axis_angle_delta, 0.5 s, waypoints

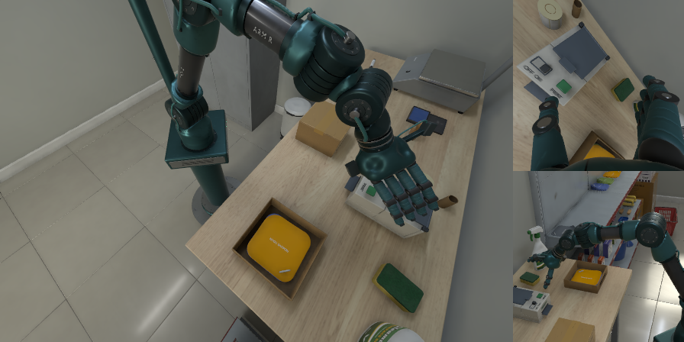R 558 -493 1088, 49 -38 -78, -1 -90 44, 126, tips 0 -76 145, 35 74 147, 12 74 147, -12 74 147, -35 74 147. Camera 219 -647 1484, 7 53 -85, 99 -13 0

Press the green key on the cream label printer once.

position: 2.2 -1.7 -2.4; rotation: 0.01 -0.89 -0.46 0.1; thumb: 0.0 0.0 0.0; index: 0.0 0.0 0.0; middle: 0.0 0.0 0.0; ring: 0.0 0.0 0.0; little: 0.0 0.0 0.0
